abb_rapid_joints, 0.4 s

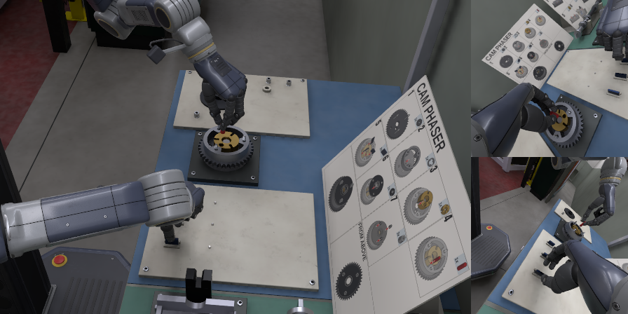R joints 76 59 -103 98 92 -68 -71, 370 -197 52, 0 0 -100, 0 100 0, 17, tips 15 31 125, 24 63 125, 6 63 125, -10 40 66, -21 39 60. L joints 45 30 -81 112 21 -76 17, 440 45 107, 4 -2 -100, -86 50 -4, 1, tips 15 -38 125, 24 -54 126, 6 -53 125, -10 -41 59, -21 -40 54. Torso joints 705. Base. Camera 487 -793 802, -1 73 -69, 100 6 4
T_ROB_R: MoveAbsJ [75.7,58.7,-102.9,98.0,92.0,-67.7,-71.0], vmax, fine, tool0;
T_ROB_R: g_MoveTo 16.6;
T_ROB_R: Set_thumb [14.8,31.0,124.6];
T_ROB_R: Set_index [23.6,62.5,125.2];
T_ROB_R: Set_middle [6.3,62.8,125.0];
T_ROB_R: Set_ring [-9.5,40.4,65.7];
T_ROB_R: Set_little [-21.2,39.2,59.5];
T_ROB_L: MoveAbsJ [45.3,30.3,-81.0,112.0,20.9,-75.6,17.4], vmax, fine, tool0;
T_ROB_L: g_MoveTo 0.6;
T_ROB_L: Set_thumb [14.6,-37.6,124.5];
T_ROB_L: Set_index [24.4,-53.9,125.8];
T_ROB_L: Set_middle [6.0,-52.5,125.3];
T_ROB_L: Set_ring [-9.8,-41.3,59.1];
T_ROB_L: Set_little [-21.2,-40.4,53.8];
Set_torso [705.3];
Set_base [0.0,0.0,0.0];

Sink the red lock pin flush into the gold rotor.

T_ROB_R: MoveAbsJ [75.7,58.7,-103.0,97.9,92.0,-67.7,-71.0], vmax, fine, tool0;
T_ROB_R: g_MoveTo 16.7;
T_ROB_R: Set_thumb [14.7,31.0,124.6];
T_ROB_R: Set_index [23.6,62.6,125.2];
T_ROB_R: Set_middle [6.3,63.0,125.0];
T_ROB_R: Set_ring [-9.6,40.6,65.2];
T_ROB_R: Set_little [-21.0,39.2,59.6];
T_ROB_L: MoveAbsJ [46.6,27.3,-84.0,109.8,17.7,-72.2,17.1], vmax, fine, tool0;
T_ROB_L: g_MoveTo 0.4;
T_ROB_L: Set_thumb [15.4,-43.3,122.7];
T_ROB_L: Set_index [22.7,-50.1,124.3];
T_ROB_L: Set_middle [5.9,-50.6,125.0];
T_ROB_L: Set_ring [-9.9,-41.2,59.2];
T_ROB_L: Set_little [-20.8,-40.4,53.6];
Set_base [0.0,0.2,0.0];
